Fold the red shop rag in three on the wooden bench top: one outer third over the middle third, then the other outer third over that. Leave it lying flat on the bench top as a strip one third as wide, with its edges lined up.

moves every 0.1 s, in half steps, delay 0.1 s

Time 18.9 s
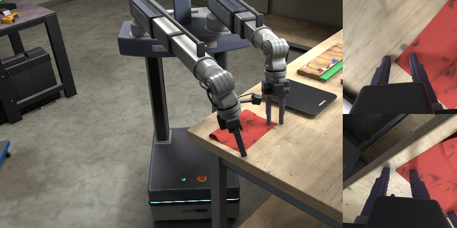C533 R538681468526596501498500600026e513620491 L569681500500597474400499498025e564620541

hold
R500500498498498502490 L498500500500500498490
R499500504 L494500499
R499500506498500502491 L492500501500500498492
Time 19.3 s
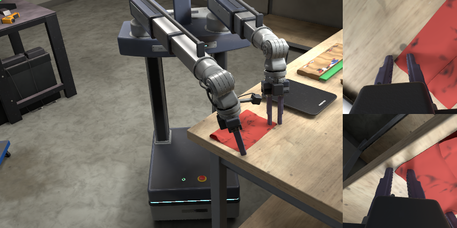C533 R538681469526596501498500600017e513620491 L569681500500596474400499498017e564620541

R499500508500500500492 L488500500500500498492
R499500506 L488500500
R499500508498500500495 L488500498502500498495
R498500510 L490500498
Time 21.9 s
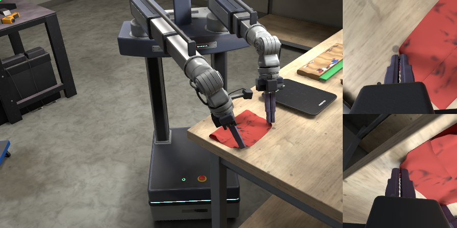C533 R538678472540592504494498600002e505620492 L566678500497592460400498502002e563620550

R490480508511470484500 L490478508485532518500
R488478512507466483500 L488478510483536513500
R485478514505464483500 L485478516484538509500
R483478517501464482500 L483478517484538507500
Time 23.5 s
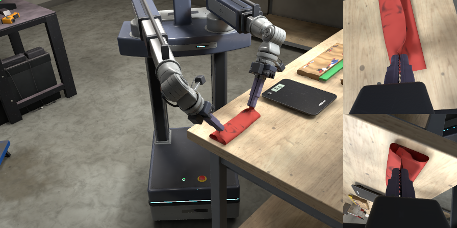C533 R522671486552581528423530556001e485620495 L551671515464581453441520578002e565620568

R481512517466478498500 L481512517498528477500
R483514515467478500500 L483514515500526478500
R483514515469476505500 L485516514502526476500
R485518514474476512500 L487518514506524475500
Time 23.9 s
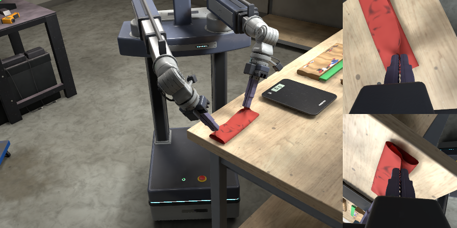C533 R519673489550585519417541538001e483620502 L548673518467584457458527586002e562620569

R488520512479480517515 L488520512508520475514
R492514509487488514500 L490514508507512481500
hold
hold
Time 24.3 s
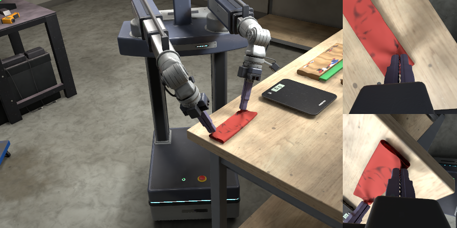C533 R517677492540591512410537521001e486620509 L545677520476591465474529592002e556620566

hold
hold
hold
hold
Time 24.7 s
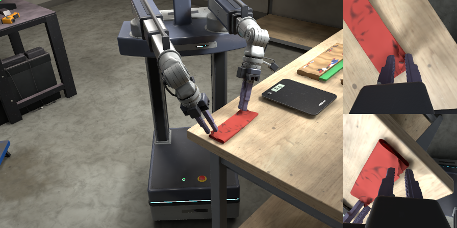C533 R517677492540591512410537521016e486620509 L545677520476591465474529592016e556620566

hold
R500486500504500489500 L500486500496502513500
R500474502508500477500 L500474502491504527500
R497464506509500469500 L501466508490504535500
R493464515509500473512 L499466518494506535513
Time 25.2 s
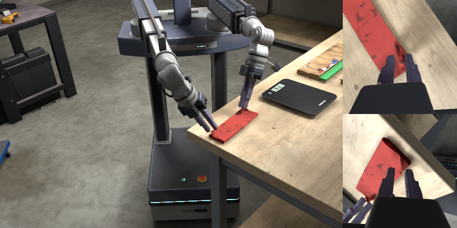C533 R517674492550585515414546523016e481620507 L545674520464585462472529592016e562620568

R486474534505500481500 L498474536505508531500
R481484551504500490520 L499486555516510525520
R474490567501500494500 L498492569525512521500
R471492570501500496500 L497494575529512519500
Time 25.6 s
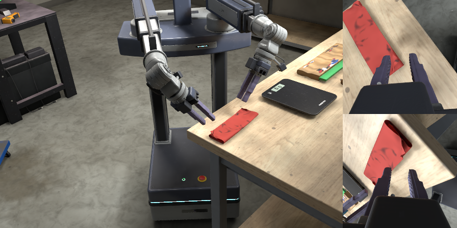C533 R514670498558580518419553524031e475620511 L545670527449580469472519594034e568620570

R471492572501498496500 L497492577531512518500
R473492570501498496500 L497492575530510513500
R475492563501500496500 L496492566529510511500
R481494551503500496500 L496494556525510506500
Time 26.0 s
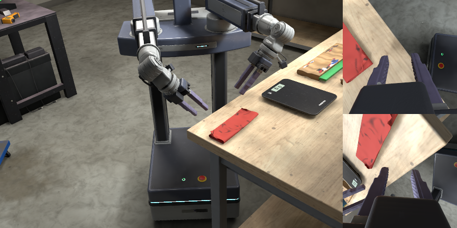C533 R509669513560578518421556524036e468620527 L545669543438578490479496598036e574620572

R486496532 L498496534517508505500
L500498514
R498498502 L500498502
hold
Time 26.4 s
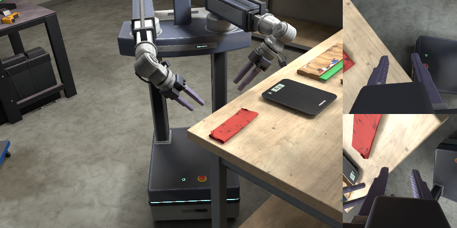C533 R507669517561577519421556525036e467620530 L545669547436577498482488598036e575620572

hold
hold
hold
hold
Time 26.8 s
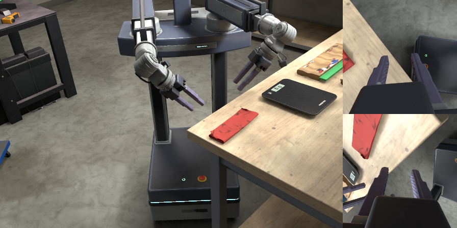C533 R507669517561577519421556525036e467620530 L545669547436577498482488598036e575620572

hold
hold
hold
hold
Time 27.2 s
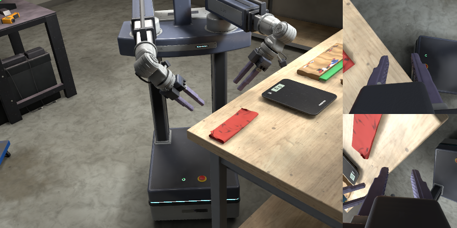C533 R507669517561577519421556525036e467620530 L545669547436577498482488598036e575620572

done
